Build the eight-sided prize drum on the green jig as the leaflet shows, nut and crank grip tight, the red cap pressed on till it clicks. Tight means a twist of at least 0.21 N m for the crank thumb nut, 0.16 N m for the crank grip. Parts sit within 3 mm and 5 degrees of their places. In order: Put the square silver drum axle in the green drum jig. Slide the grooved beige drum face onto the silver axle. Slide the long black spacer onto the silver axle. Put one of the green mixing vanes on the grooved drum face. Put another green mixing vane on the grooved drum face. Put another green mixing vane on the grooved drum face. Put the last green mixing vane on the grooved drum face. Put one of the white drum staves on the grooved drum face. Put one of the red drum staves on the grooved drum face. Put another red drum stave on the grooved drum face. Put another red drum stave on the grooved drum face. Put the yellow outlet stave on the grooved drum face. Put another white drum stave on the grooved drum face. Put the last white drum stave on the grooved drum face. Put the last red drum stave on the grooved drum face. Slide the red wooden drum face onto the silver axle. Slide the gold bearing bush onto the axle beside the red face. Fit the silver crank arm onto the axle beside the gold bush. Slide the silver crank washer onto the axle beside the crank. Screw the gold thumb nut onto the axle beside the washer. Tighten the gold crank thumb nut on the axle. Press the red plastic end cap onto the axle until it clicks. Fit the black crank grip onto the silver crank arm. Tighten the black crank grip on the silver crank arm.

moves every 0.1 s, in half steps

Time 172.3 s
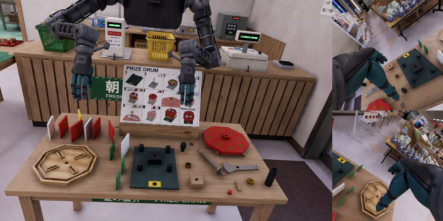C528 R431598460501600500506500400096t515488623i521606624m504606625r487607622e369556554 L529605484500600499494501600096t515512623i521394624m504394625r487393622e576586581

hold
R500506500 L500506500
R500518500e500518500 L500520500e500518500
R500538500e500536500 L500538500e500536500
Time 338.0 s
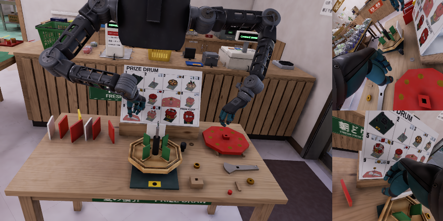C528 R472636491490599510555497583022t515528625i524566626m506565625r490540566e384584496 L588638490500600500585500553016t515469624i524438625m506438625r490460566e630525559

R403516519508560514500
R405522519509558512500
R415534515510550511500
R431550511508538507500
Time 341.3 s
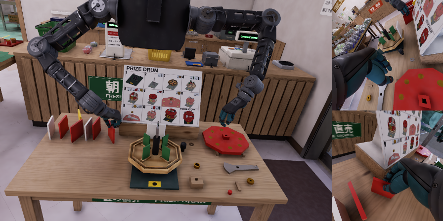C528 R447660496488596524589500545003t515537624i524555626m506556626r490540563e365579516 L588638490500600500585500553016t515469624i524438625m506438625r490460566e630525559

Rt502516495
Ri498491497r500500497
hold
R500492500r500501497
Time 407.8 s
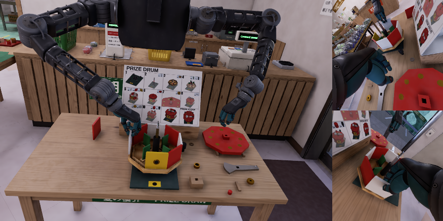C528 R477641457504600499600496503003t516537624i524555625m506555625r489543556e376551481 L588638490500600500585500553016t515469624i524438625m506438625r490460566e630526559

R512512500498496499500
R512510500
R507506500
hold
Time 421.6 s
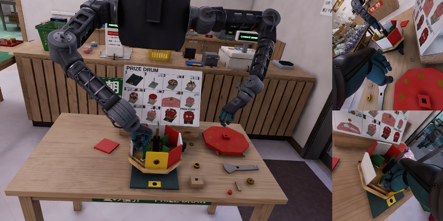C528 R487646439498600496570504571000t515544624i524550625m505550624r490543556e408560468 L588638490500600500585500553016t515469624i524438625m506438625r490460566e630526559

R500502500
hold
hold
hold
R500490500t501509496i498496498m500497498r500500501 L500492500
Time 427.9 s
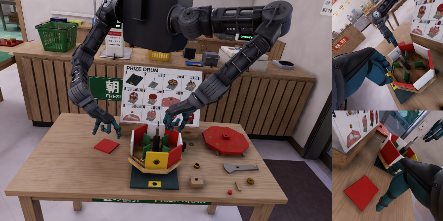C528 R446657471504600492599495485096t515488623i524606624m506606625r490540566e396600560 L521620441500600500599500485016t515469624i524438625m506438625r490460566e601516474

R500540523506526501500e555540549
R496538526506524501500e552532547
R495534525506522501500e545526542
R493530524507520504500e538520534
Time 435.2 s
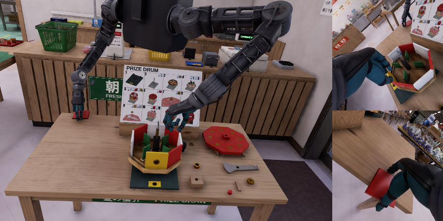C528 R390678549500600499516499401096t515488623i523605625m506609625r490540565e407582644 L521620441500600500599500485016t515469624i524438625m506438625r490460566e601516474

R500480500
R500462500502498501500t500511501i500488500m500486500
R500444500503494502500i500487500m500485500
R500440500508484502500t500514501i500488500m500488500
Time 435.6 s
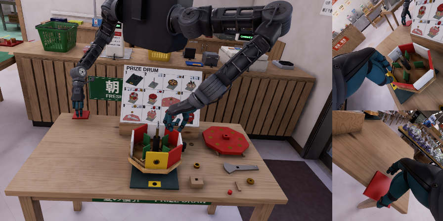C528 R390671549499600500518501402085t515497624i523594625m506599625r490540566e406579647 L521620441500600500599500485016t515469624i524438625m506438625r490460566e601516474

R499452502517466503500t500512500i500488500m500488500
R499466506522454506500t500513500i500487500m500488500
R497474510524448510500t500512500i500488500m500488500e432480474
R501482514523446511500t500511500i500488500m500488500
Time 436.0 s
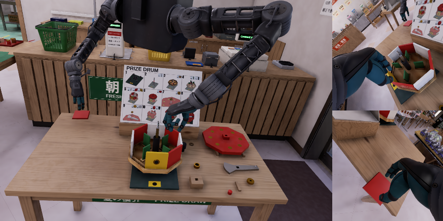C528 R389663550493599513544515411056t515511624i523580625m506584625r490540566e393573644 L521620441500600500599500485016t515469624i524438625m506438625r490460566e601516474

R502490517524446514500t500510500i500488500m500488500
R501496522522446518500t500509500i500495500m500488500
R502498524519448518500t500509500i500495500m500495500
R502502524517448519500t500503500m500495500
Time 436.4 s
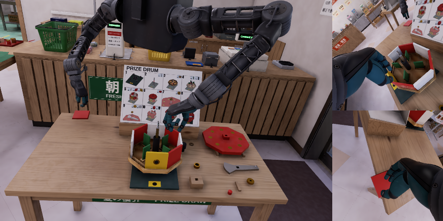C528 R389661555474594522570534437032t515523625i523570625m506571625r490540566e384571639 L521620441500600500599500485016t515469624i524438625m506438625r490460566e601516474

R500504523516446521500t500503500m500497500
R502506524515446523500t500503499i500498499m500497499
R503506527512448523500t500501500i501500500m501500500
R502508529508448526500t500505499i500498500m500498500
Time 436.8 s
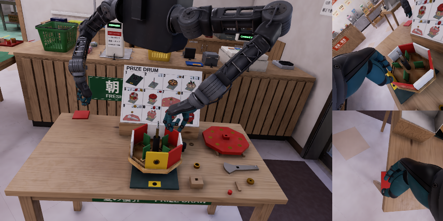C528 R388662560452586516581550470026t515527624i524566625m506568625r490540566e381570636 L521620441500600500599500485016t515469624i524438625m506438625r490460566e601516474

R502510529505446526500t501509498i500496499m500496499r500500497
R502510529505446526500t500499500i500501500m500499500r500500501
R501510531503446527500r500500501
R499510530498448527500i500503501m500502501
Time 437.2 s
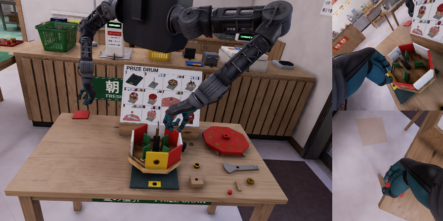C528 R387663565434575497575566502023t515528624i524566625m506566625r490540566e380568637 L521620441500600500599500485016t515469624i524438625m506438625r490460566e601516474

R499512530496448526500
R498512531494446526500
R498514531492446525500
R496514530489446523500
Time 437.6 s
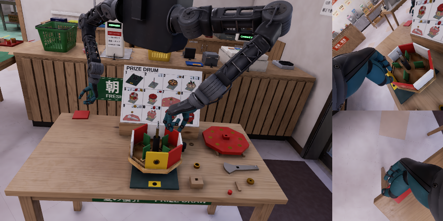C528 R387665569428563472559578522026t515526624i524567625m506567625r490540566e379562640 L521620441500600500599500485016t515469624i524438625m506438625r490460566e601516474

R494516529486446524500
R493514528484448523500
R493516528483450520500
R492516525484452516500
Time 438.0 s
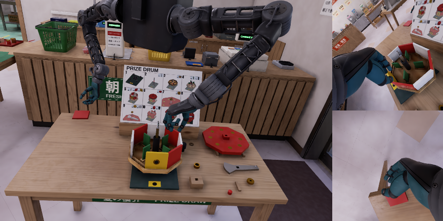C528 R386668574437545437532589531026t515526624i524567625m506567625r490540566e378556642 L521620441500600500599500485016t515469624i524438625m506438625r490460566e601516474

R494516522483454513500
R494516518483458513500
R494516515482460510500e512498512
R495516509483462509500
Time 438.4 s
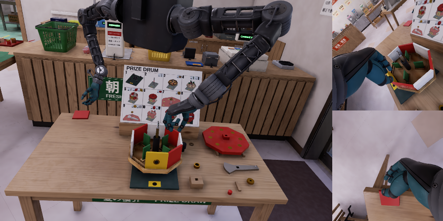C528 R385671577455531416515595527026t515526624i524567625m506567625r490540566e379554643 L521620441500600500599500485016t515469624i524438625m506438625r490460566e601516474

R496516507484466507500
R496516500484468507500
R497516498485468505500
R496514495486468504500
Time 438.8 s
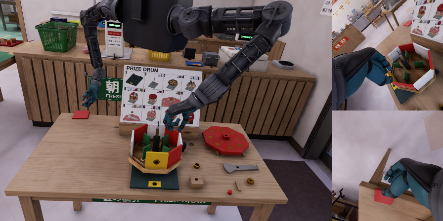C528 R385674578472521406506598520026t515526624i524567625m506567625r490540566e381556644 L521620441500600500599500485016t515469624i524438625m506438625r490460566e601516474

R495512492485468503500
R495512488483468502500
R497514485483466502500
R500516479484466500500
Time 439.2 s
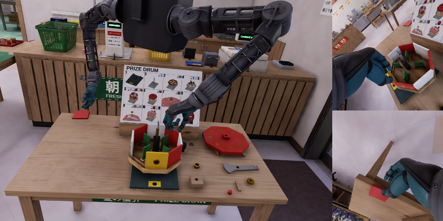C528 R385676576494510401501599510026t515526624i524567625m506567625r490540566e380560642 L521620441500600500599500485016t515469624i524438625m506438625r490460566e601516474

R499518474484464500500
R501518470487470499500
R502518469
R505514475
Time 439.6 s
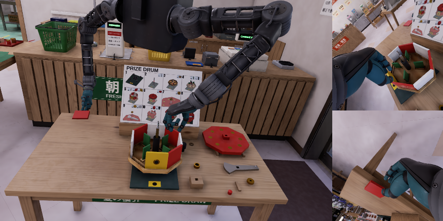C528 R386679571515500401500600500026t515526624i524567625m506567625r490540566e380567637 L521620441500600500599500485016t515469624i524438625m506438625r490460566e601516474

R504508486500500500500
R499502497
hold
hold
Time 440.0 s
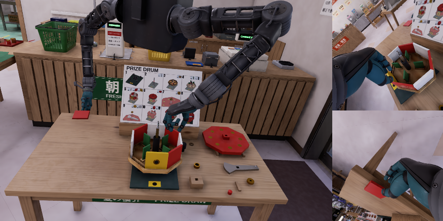C528 R386680568516500401500600500026t515526624i524567625m506567625r490540566e380568637 L521620441500600500599500485016t515469624i524438625m506438625r490460566e601516474

R502500492
R503500483
R503498476
R504500474
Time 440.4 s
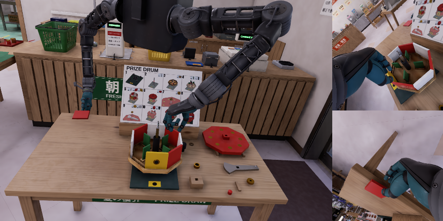C528 R387680565516500401500600500026t515526624i524567625m506567625r490540566e380569636 L521620441500600500599500485016t515469624i524438625m506438625r490460566e601516474

R505500473
R506500471500498500500
R504500474
R502500480
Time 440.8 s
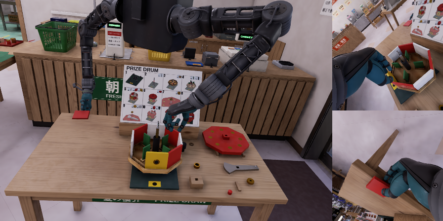C528 R388680560517500401500600500026t515526624i524567625m506567625r490540566e380570635 L521620441500600500599500485016t515469624i524438625m506438625r490460566e601516474

R502500489
hold
hold
Rt500505500i500495500m500495500
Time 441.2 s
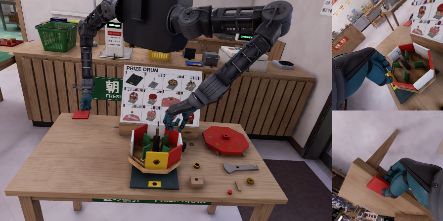C528 R388680558517500401500600500026t515526624i524567625m506567625r490540566e380571635 L521620441500600500599500485016t515469624i524438625m506438625r490460566e601516474

hold
Ri500495500m500495500
Rt500504500i500495500m500495500
Ri500495500m500495500
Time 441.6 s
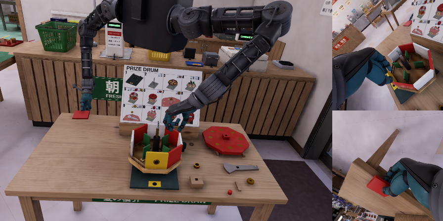C528 R388680558517500401500600500015t515531624i524561626m506561625r490540566e380571635 L521620441500600500599500485016t515469624i524438625m506438625r490460566e601516474

Rt500504500i500494500m500495500
Rt500504500i500494500m500495500
Rt500504500i500494500m500495500
Rt500502500m500494500
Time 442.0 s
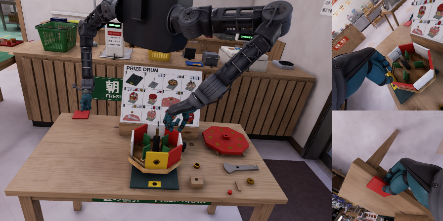C528 R388680558517500401500600500006t515534625i524555626m506555626r490540566e380570635 L521620441500600500599500485016t515469624i524438625m506438625r490460566e601516474

Rt500504499i499497499m500498499
Rt501513495i498494497m500496496r500500498
Rt502521492i498492496m499493495r500500497
Rt502520492i498491496m499492495
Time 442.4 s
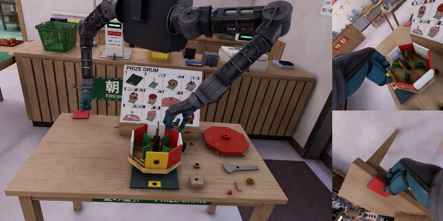C528 R388680558517500401500600500003t515536624i524554626m506555625r490540564e380570635 L521620441500600500599500485016t515469624i524438625m506438625r490460566e601516474

Ri498489496m499491496r500500497
Rr500500497
hold
Rr500500497
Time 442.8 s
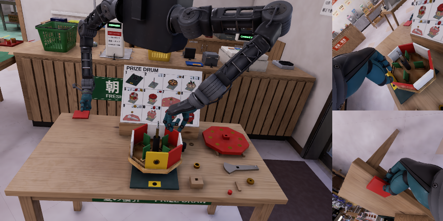C528 R388680558517500401500600500003t515536624i525554626m506555625r490540561e380570635 L521620441500600500599500485016t515469624i524438625m506438625r490460566e601516474

hold
Rr500501497
hold
R500492500
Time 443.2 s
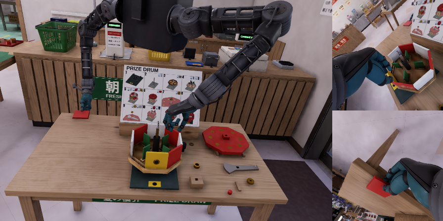C528 R388680558517500401500600500003t515536624i525554626m506555625r490541558e380570635 L521620441500600500599500485016t515469624i524438625m506438625r490460566e601516474

R500480500r500501499
R498466499
R499458497
R500446488r500501499
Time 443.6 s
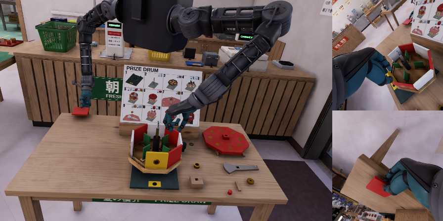C528 R388674558517500401500600500003t515536624i525554626m506555625r490542557e378565637 L521620441500600500599500485016t515469624i524438625m506438625r490460566e601516474

R503436476
R501426466
R502422462
R501430466
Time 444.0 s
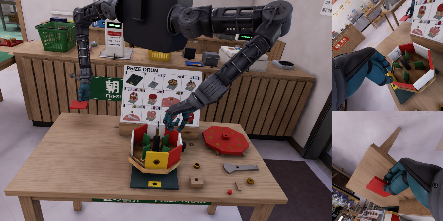C528 R388658551517500401500600500003t515536624i525554626m506555625r490543556e373554637 L521620441500600500599500485016t515469624i524438625m506438625r490460566e601516474

R502448473
R502470485
R501486491
hold
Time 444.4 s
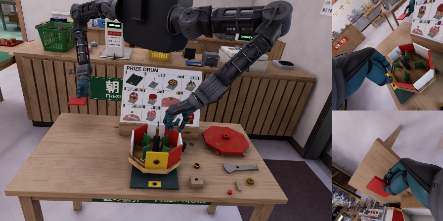C528 R388653548517500401500600500003t515536624i525554626m506555625r490543556e370549636 L521620441500600500599500485016t515469624i524438625m506438625r490460566e601516474

hold
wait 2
B500500505
Rt503519493i497489495 B500500515
B500500528
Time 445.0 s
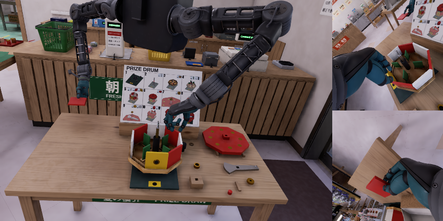C528 R388653547518500402500600500003t515536624i525553626m506555625r490543556e369549635 L523620441500600500599500487016t515469624i524438625m506438625r490460566e603516476

B500500539
B500500549
B500500558
B500500567
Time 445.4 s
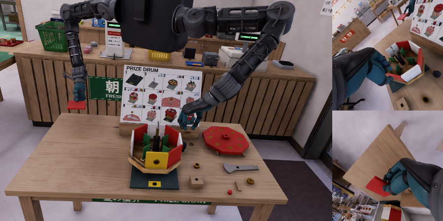C528 R390653534531500405500600500003t515536624i525553625m506555625r490543556e360549619 L538620447500600500600500500016t515469624i524438625m506438625r490460566e612516491

B500500573
B500500579
B500500582
B500500585
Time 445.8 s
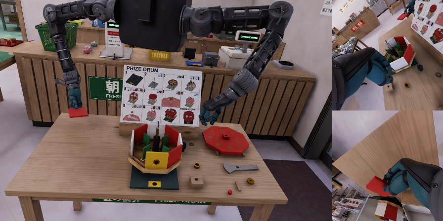C528 R398653514551500414500600500003t515536624i525553625m506555625r490543556e349549589 L560620461500600500598500521016t515469624i524438625m506438625r490460566e623516520

B500500585
B500500584
B500500580
B500500576
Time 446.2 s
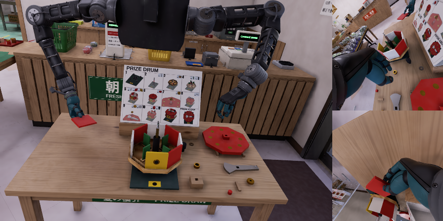C528 R410653494570500428500600500003t515536624i525553625m506555625r490543556e345549556 L580620480500600500590500544016t515469624i524438625m506438625r490460566e628516553

B500500570
B500500562
Rt504519493 B500500553
B500500543
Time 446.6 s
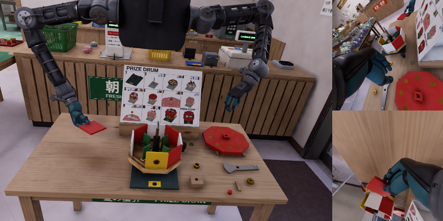C528 R422653481581500442500600500003t515536624i525553625m506555625r490543556e347549531 L592620499500600500581500559016t515469624i524438625m506438625r490460566e626516579

B500500533
B500500522
hold
hold
